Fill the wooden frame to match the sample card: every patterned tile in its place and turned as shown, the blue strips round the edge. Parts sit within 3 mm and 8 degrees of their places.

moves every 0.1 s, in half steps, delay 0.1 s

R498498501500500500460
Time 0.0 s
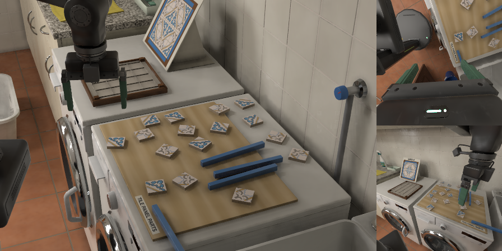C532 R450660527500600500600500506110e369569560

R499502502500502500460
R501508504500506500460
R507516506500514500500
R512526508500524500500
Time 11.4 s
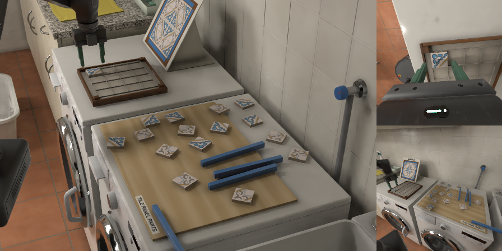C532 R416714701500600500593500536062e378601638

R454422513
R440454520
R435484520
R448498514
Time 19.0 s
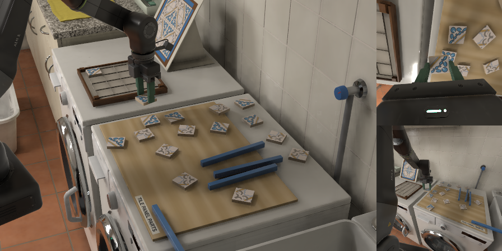C532 R467711630500600500559499419048e410589592

R422498573500514500500
R422500573502514501500
R422500573502516501500
R424498571502516501500
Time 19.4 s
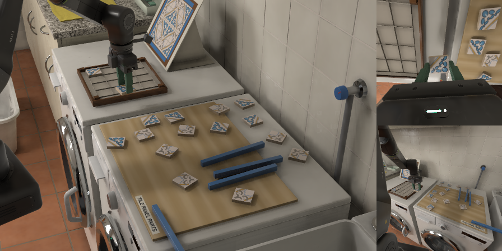C532 R449711646501600499549499413048e401589599

R427498570502514501500
R436500560499512502500
R446502547499512502500
R464502531502510501500
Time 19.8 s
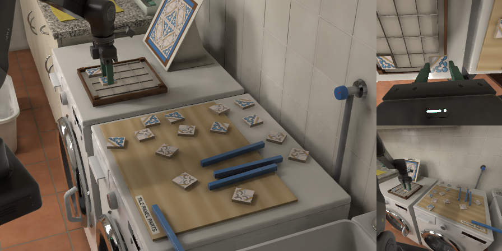C532 R434712661500600499540499408048e392590606

R478500518502506501500
hold
R498500499
hold
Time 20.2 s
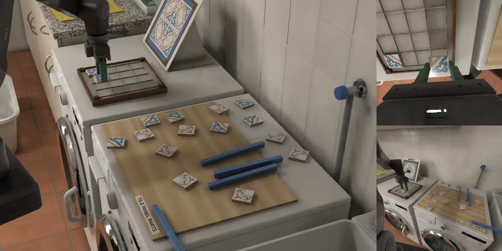C532 R430712665500600500536500407048e390591609

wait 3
R501498496
hold
R501498496
hold
hold
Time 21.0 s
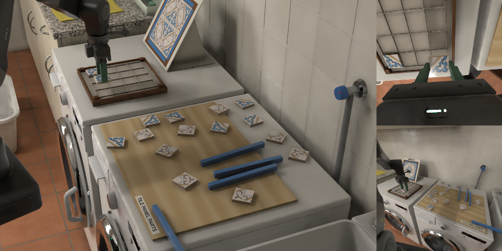C532 R430712664500600500536500407048e390591609

R501506498
R501516498
R501528496
R499534496
R499534498
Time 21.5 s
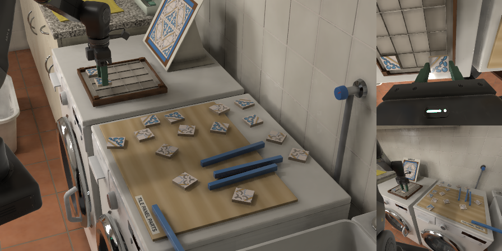C532 R431716664500600499536500407048e391593611

R500532500
R501526498
R499516498
R499508498
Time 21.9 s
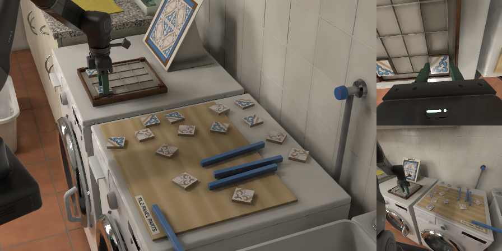C532 R431724665500600500536500407048e392597614

hold
hold
R499500498502500501514
hold
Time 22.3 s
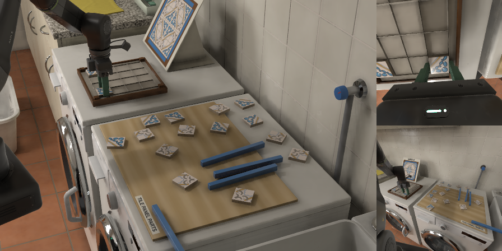C532 R430725664500600500536500407048e393597615

R499500498500500500500
hold
hold
hold
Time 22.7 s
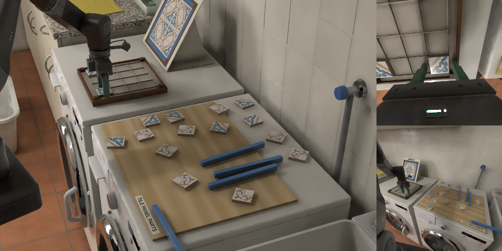C532 R430725664500600500536500407062e393597615

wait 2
R501484496
R504468495
R520454487501502498500
R542448479501504498500
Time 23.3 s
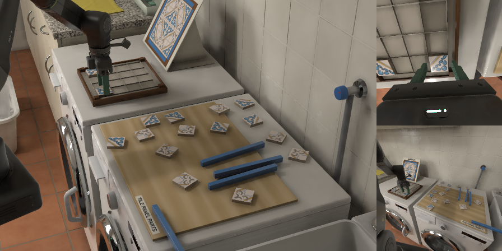C532 R431722664500600500536500407062e392596613

R566456468501508496500
R584470458502510494500
R593480453502512494500
R596486451502516492500
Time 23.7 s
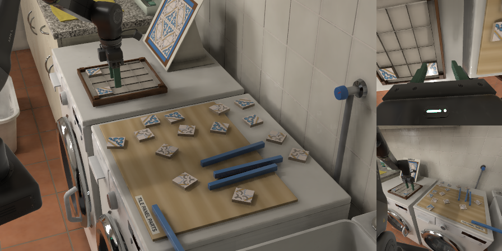C532 R444713658503600501531500405062e397592606

R596492451502518492500
R595496453501516490500
R595498453501516490500
R595498453501518490500
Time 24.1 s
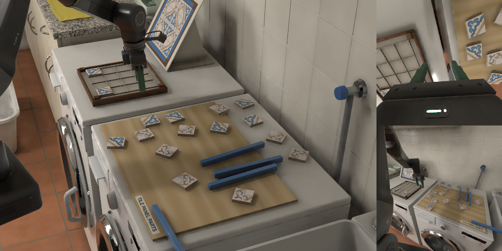C532 R466711648508600501519500402062e406593602

R596498451501518490500
R595500453501516490500
R593498453500516492500
R593498453500518492500
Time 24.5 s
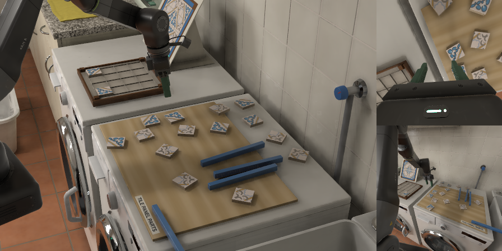C532 R488711638515599501506500400062e417597598

R596498451501518490500
R596498451499516489500
R593498453499516489500
R593498453498516491500
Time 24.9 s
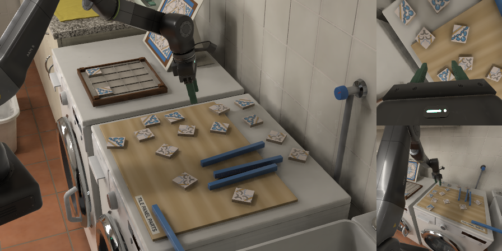C532 R509711628521598498493500400062e427602595

R594498451498518491500
R596498451499518489500
R593498453498516491500
R593498453497516491500
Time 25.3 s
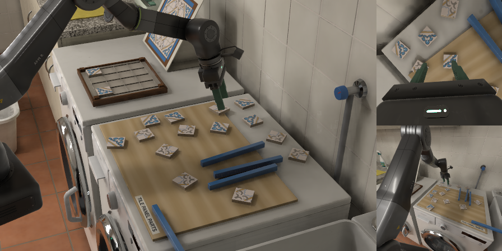C532 R531711617527596494479500402062e438611592

R593502453497516491500
R593506453497516491500
R592512452497518491500
R586518457498516491500
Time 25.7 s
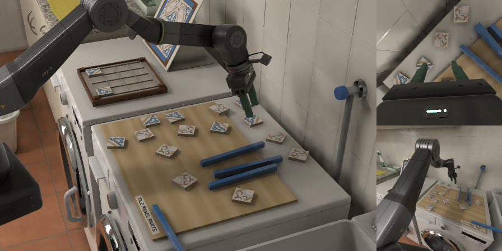C532 R552712607532594488467499406062e450626589

R569526464498514491500
R548532473496512493500
R525528485497508495500
R510520495499504496500
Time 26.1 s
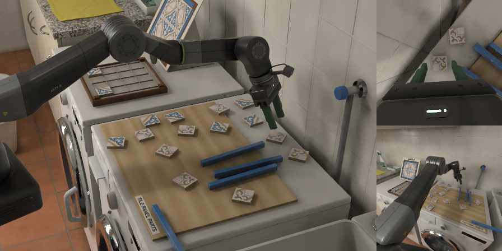C532 R568718599535592483456499410062e460645587

R501508498
R498502501
hold
hold
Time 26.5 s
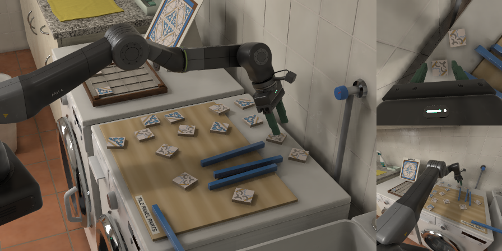C532 R570721598536591482455500411062e461649587

hold
hold
R496498501
R493498502
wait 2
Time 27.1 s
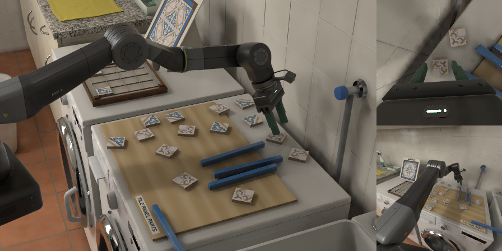C532 R570721598536591482455500411062e460648588

R498498499
hold
R496502499
R492512500
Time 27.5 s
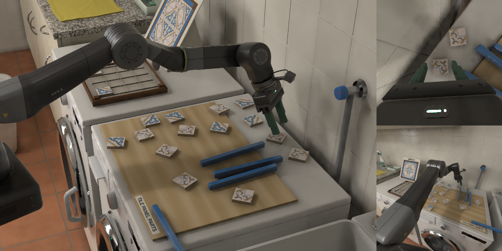C532 R570721598536591482455500411062e460648588

R491520502
R493526502
R496526501
R498518499
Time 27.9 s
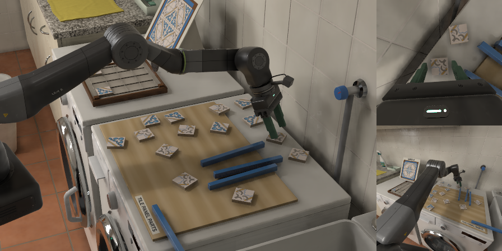C532 R569725598536591482455500411062e460649588

R498510499500500500478
hold
R498500499
hold
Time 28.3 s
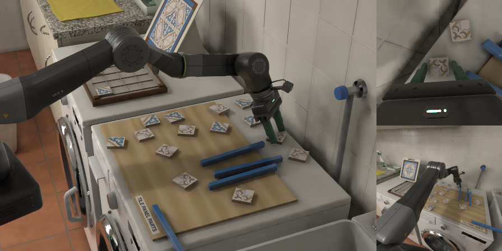C532 R569729598536592482455500411062e461651588

hold
hold
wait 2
R496484501501500498490
R493466502
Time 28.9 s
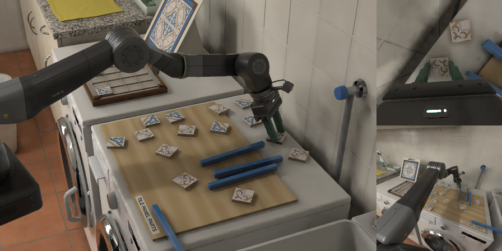C532 R569729598536591482455500411048e461651588

R480442511500498500500
R461432520499496502500
R438436534500492500500
R420454545500488500500
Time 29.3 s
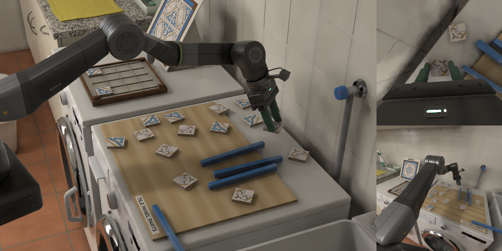C532 R565718601537591482456500410048e457640589

R409468552500484500500
R407480553500482500500
R405490553499482502500
R405494553499482502500
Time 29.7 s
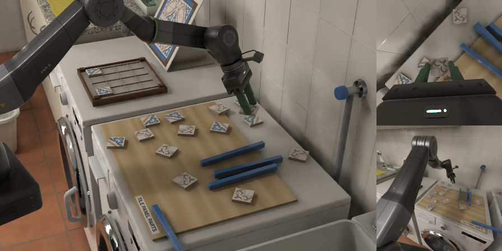C532 R546711612539591487467500406048e444618592

R405496553500482500500
R405498553500482500500
R407498553500482500500
R407498553501484502500
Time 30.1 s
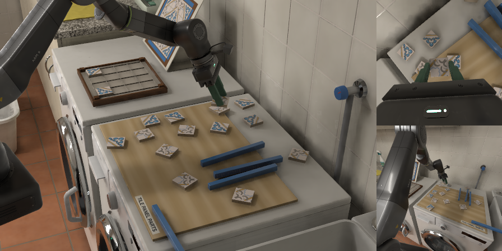C532 R525710623540591492481500402048e431607595

R405498553501482502500
R405500551500482500500
R405498551500482500500
R407498553500482500500
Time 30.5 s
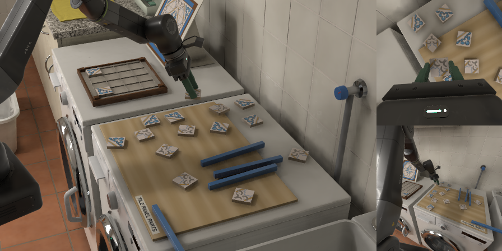C532 R504710635541591498494500400048e420599599

R407498553500482500500
R407500553499482502500
R405500551501482502500
R405500551502482501500
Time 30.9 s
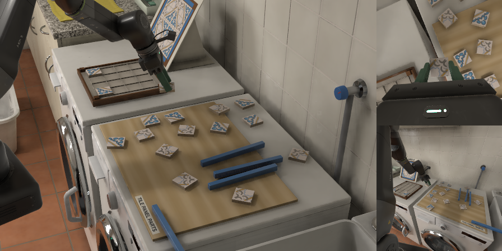C532 R483710647541591503508499400048e408594602

R405500551500482500500
R407502553500482500500
R407508552500482500500
R410512548501482502500
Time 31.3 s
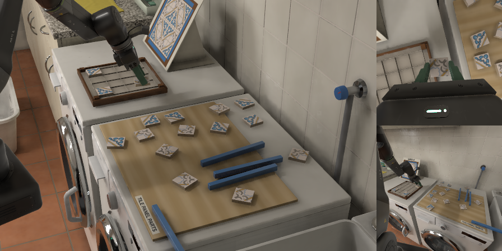C532 R463711659540591509522500402048e397592606

R425516540501484502500
R443522531500486500500
R465522519500490500500
R483518507
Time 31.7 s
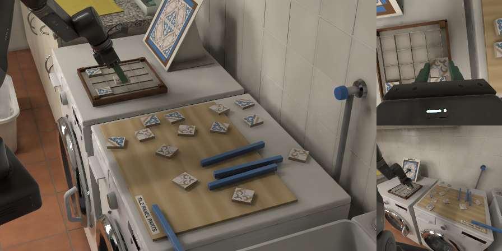C532 R446715669539591513534499406048e390593611

R494508500502498501500
R499502498
R499498496
hold
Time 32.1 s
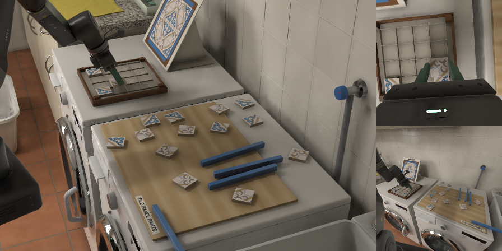C532 R444718670538591515536500407048e389594612

hold
hold
R501498496
R504498495
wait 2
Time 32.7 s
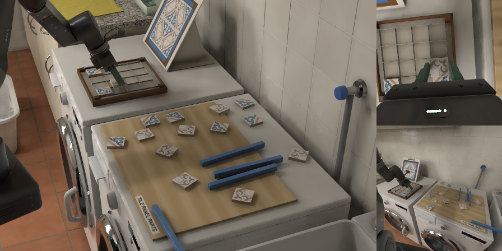C532 R444718670538591515536500407048e389594612

hold
R499506498
R498514499
R499520498
R499522498
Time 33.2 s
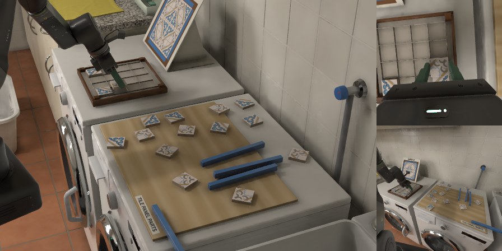C532 R444720670538591515536500407048e390595613

R499518498
R499512498
R501506496
hold
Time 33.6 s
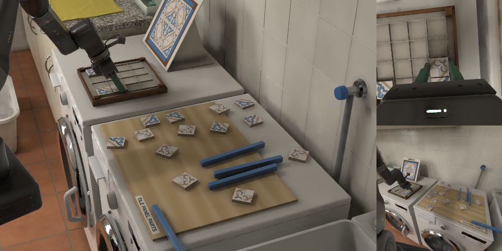C532 R444724670538591515536500407048e391597615

hold
R499500498500500500514
hold
hold
hold
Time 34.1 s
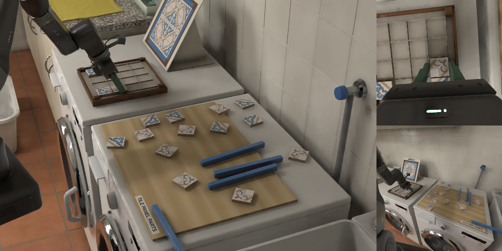C532 R444724670538591514536500407061e391597616

hold
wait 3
R501484498
R502466494
R513452477500498500500
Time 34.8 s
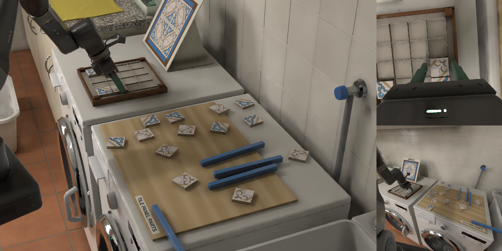C532 R444722670538591515536500407062e391597615

R525448457499496502500
R540456435499494504500
R552470417499490504500
R556482410496486505500
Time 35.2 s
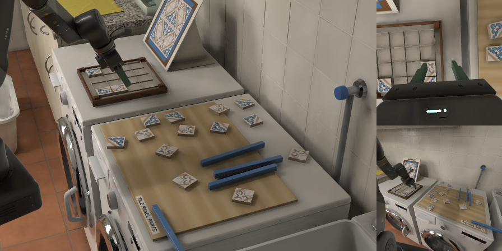C532 R451713659536592516540500408062e392589605

R556488410496484507500
R556494410496484507500
R556498410496484505500
R556498410494484505500
